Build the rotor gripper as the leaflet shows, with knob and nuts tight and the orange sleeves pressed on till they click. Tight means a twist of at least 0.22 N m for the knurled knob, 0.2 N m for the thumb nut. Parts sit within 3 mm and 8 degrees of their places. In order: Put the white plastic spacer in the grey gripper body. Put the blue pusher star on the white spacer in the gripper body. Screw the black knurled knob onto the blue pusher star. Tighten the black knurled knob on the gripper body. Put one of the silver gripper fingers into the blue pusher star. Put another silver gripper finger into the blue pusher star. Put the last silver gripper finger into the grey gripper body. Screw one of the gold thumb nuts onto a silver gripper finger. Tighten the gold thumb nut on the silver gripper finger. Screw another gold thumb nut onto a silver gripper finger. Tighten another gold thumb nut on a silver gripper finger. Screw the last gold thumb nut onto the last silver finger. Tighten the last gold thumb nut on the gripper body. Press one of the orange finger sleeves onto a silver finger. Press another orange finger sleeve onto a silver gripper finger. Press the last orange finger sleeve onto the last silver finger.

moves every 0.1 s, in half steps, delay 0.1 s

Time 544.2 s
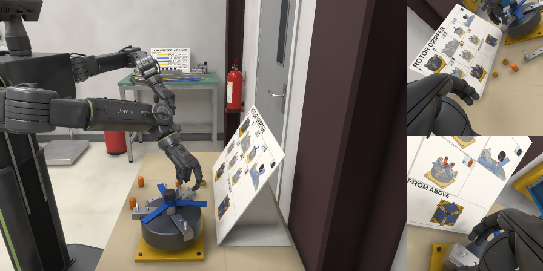C522 R487603418497600496582500443041t512512604i520565605m506566605r491535549l481534545e407540391 L460582511500600500423500564055t513495604i520427606m506427605r492466556l482467550e412537596

R400492569504526499500t500497500r500500502l501499503e504426524
R392510573504526499500e509428541
R392524573504528499500r500500502e516436557
R405548563503530500500l500500501e524464566
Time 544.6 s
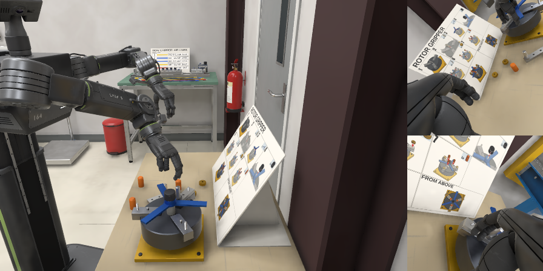C522 R471601430500600499574499432056t513504604i520573605m506574605r491534553l482533549e407527393 L460582512500600500423500564055t513495604i520427606m506427605r492466556l482467550e412537596

R421568551501530501500r500500502e530502563
R448576533501524501500
R473568515501518501500
R489544503
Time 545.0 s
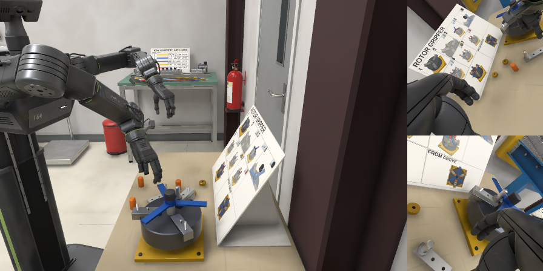C522 R458610439500600500562500422056t513504604i520573605m506574605r491534555l482533550e412525404 L460582512500600500423500564055t513495604i520427606m506427605r492466556l482467550e412537596

hold
hold
hold
hold
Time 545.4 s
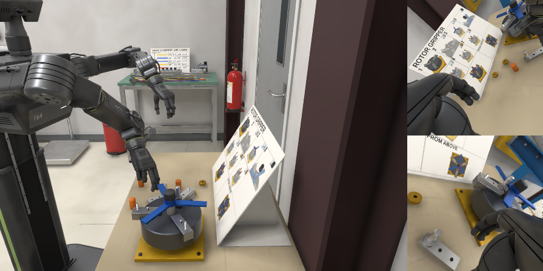C522 R456617440500600501557500418056t513504604i520573605m506574605r491534555l482533550e413529405 L460582511500600500423500564055t513495604i520427606m506427605r492466556l482467550e412537596

R504508501t500504500i500497500m499497500
R508520500t500506500i500495500m499495500
R511534500499500499500i500495500m500495500
R508546500t500505500i500495500m500495500
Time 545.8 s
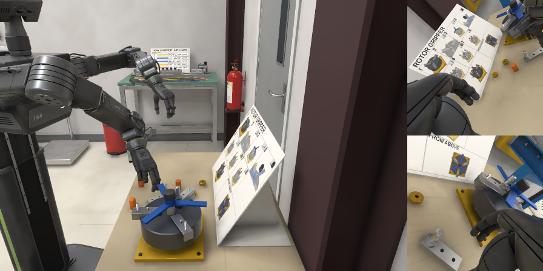C522 R456619440500600501557501418051t513507604i520571605m505571605r491534555l482533550e414530406 L460582512500600500423500564055t513495604i520427606m506427605r492466556l482467550e412537596

R506550500t500505500i500495500m500495500
R503552500i500495500m500495500e510538519
R500544500t500504500i500495500m500495500e507528516
R497532500t500504500i500495500m500495500
